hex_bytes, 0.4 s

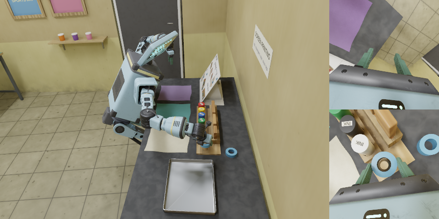R 164 1042 1085, 25 86 45, 87 0 -48, 67. L -22 929 2069, 0 100 0, -26 0 97, 60. Base. Camera 1112, -5 58 81, 100 9 0

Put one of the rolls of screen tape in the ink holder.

7C47FF8748008008007BF80080080080080080074C800800800
